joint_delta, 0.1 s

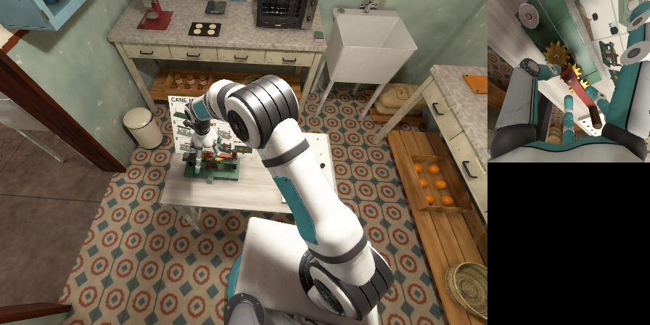R joints -48 50 85 0 45 127, 468 459 150, 0 0 -100, 19 -98 0, 56, tips 0 -34 146, 109 -35 132, 23 32 146, -21 28 146, -107 -35 135. Torso joints 869. Base. Camera 8 204 926, 49 10 -87, 20 -98 0

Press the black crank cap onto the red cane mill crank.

R508448523500530492498t500500500i504499497m498497500r500499500l494498494 B500500500
